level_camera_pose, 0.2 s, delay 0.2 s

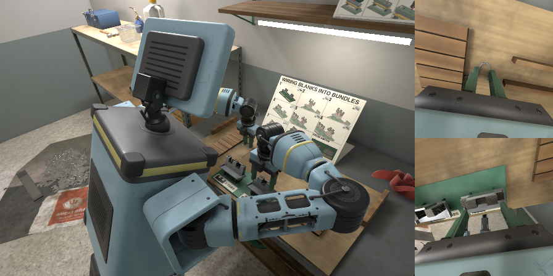R 138 693 629, -10 99 -8, 65 0 -76, 71. L 131 776 965, 0 100 0, 64 0 -77, 24. Base. Camera 800, -6 60 80, 100 10 0
R535673407490599492565500424071 L533694491500600500564500423024 B500500500

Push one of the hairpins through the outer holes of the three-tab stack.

R535665408490599493564501424071 L533681491500600500558500419000
